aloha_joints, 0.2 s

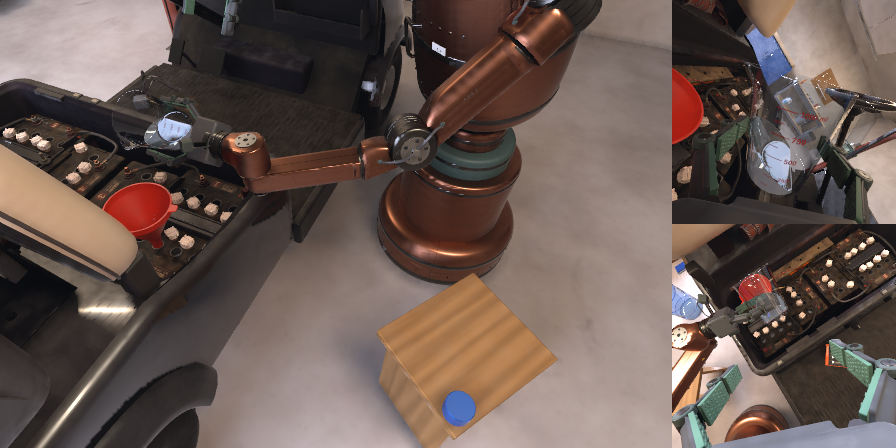R joints 75 47 -24 87 -116 102 15, 723 -156 632, 38 18 -91, 43 -90 0, 138. L joints 55 8 -9 44 -77 35 -48, 892 -45 467, 64 -76 -10, -52 -53 67, 114. Torso joints 230. Camera 801 853 1091, -23 -59 -78, -93 36 0
[0.959, 0.141, -0.150, 0.769, -1.339, 0.607, -0.843, 0.83, 1.307, 0.822, -0.417, 1.526, -2.021, 1.772, 0.254, 1.00, 0.230]

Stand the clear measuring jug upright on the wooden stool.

[0.891, 0.193, -0.196, 0.905, -1.408, 0.561, -0.772, 0.72, 1.308, 0.822, -0.417, 1.528, -2.021, 1.773, 0.256, 1.00, 0.230]
